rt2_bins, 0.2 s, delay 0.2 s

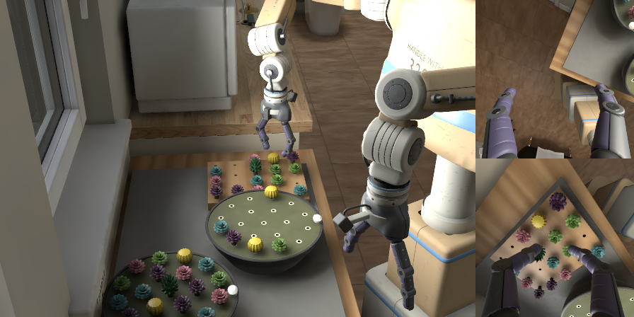R 205 -439 117, 0 0 -100, -35 94 0, 43, tips 0 -30 146, 0 30 146. L 418 232 299, 0 0 -100, 0 -100 0, 126, tips 0 75 146, 0 -74 147. Base. Camera 956 805 982, -39 -76 -53, -88 47 -2

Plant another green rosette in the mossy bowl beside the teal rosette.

0 128 128 118 128 128 128 167 128 128 128 128 128 128 128 128 128 128 128 128 0 128 128 128 128 128 128 128 128 128
